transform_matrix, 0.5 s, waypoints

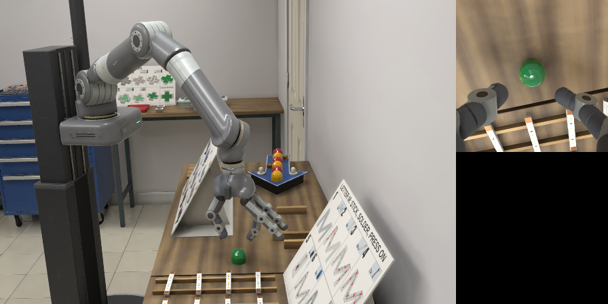R 617 -386 90, 3 0 -100, 100 -8 3, 53, tips 0 -39 175, 30 124 157, 0 37 178, -30 125 157. Base. Camera 873 -1678 700, -20 94 -28, 98 20 -3
matrix: 0.082 0.996 0.033 0.617 0.997 -0.082 0.002 -0.386 0.005 0.032 -0.999 0.090; gripper: 0.053; thumb: 0.000 -0.039 0.175; index: 0.030 0.124 0.157; middle: 0.000 0.037 0.178; ring: -0.030 0.125 0.157
base: 0.000 0.000 0.000

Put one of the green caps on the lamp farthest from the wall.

matrix: 0.082 0.996 0.034 0.619 0.997 -0.082 0.000 -0.385 0.003 0.034 -0.999 0.029; gripper: 0.054; thumb: 0.000 -0.040 0.176; ring: -0.030 0.124 0.157
